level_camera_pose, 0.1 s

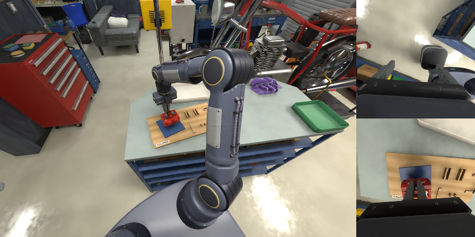R -63 535 499, 1 100 0, 87 -1 49, 8. L -510 372 48, 0 100 0, 87 0 50, 110. Base. Head -30 51. Camera 658, 0 78 63, 100 0 0
R484634375501600500587499549008 L372593262500600500587500550110 B500500500 E500500

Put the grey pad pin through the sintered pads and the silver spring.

R484634375501600500587499549023
